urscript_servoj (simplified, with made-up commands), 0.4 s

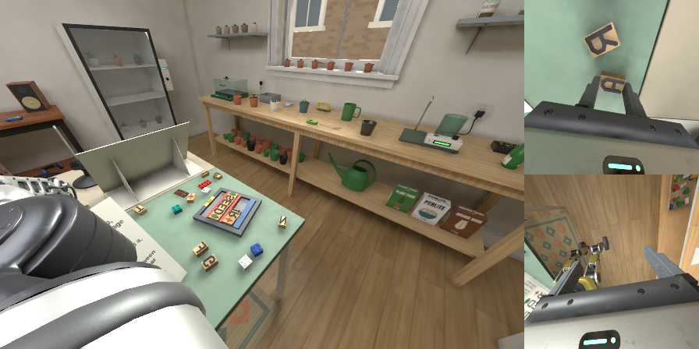R joints -3 115 31 113 -56 103 -146, 312 -345 1241, 0 0 -100, 0 -100 0, 110. L joints 100 111 -146 45 -55 56 97, 5 745 846, 0 0 -100, 15 99 0, 41. Torso joints 485. Base. Head 40 36. Camera 107 56 1374, 62 52 -59, 64 -77 0
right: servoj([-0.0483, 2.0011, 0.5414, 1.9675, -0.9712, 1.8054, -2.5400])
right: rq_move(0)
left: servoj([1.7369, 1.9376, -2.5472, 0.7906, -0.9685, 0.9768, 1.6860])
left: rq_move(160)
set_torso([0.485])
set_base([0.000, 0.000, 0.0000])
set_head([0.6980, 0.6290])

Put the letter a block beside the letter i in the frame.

right: servoj([-0.0478, 2.0003, 0.5411, 1.9675, -0.9717, 1.8059, -2.5403])
left: servoj([1.6549, 1.9463, -2.4646, 0.8260, -0.9726, 0.9826, 1.6999])
left: rq_move(183)
